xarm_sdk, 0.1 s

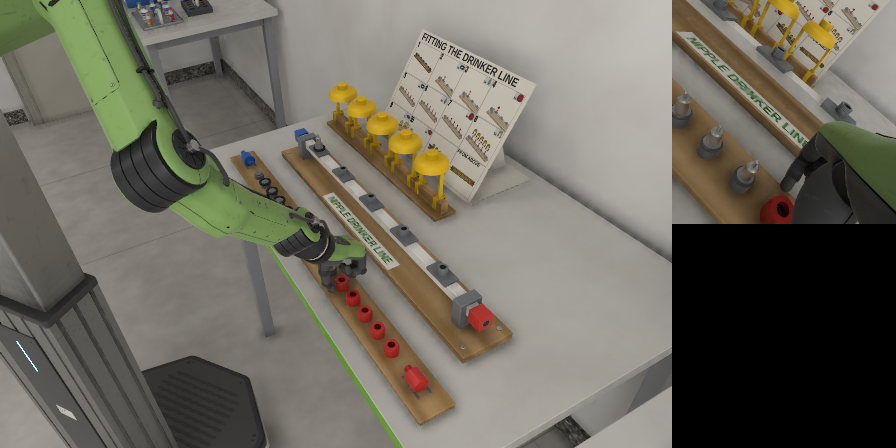R 208 -467 29, 0 0 -100, 91 -42 0, 25, tips 15 19 124, 15 74 125, 6 44 74, -10 40 66. Base. Camera -457 -821 786, 68 37 -63, 43 -90 -7
arm.set_servo_cartesian([208.3, -466.7, 28.7, 179.9, -0.1, 65.3])
arm.set_gripper_position(223)
arm.move_thumb(15.1, 18.5, 123.8)
arm.move_index(15.4, 73.9, 125.1)
arm.move_middle(6.1, 43.6, 73.7)
arm.move_ring(-9.8, 40.5, 66.0)
base.move(0.0, 0.0, 0.0)

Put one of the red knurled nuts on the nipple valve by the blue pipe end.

arm.set_servo_cartesian([208.1, -466.8, 28.8, 180.0, -0.1, 65.3])
arm.set_gripper_position(167)
arm.move_thumb(15.1, 24.5, 123.8)
arm.move_index(15.4, 68.9, 125.1)
arm.move_middle(6.1, 43.6, 72.7)
arm.move_ring(-9.8, 40.5, 65.0)
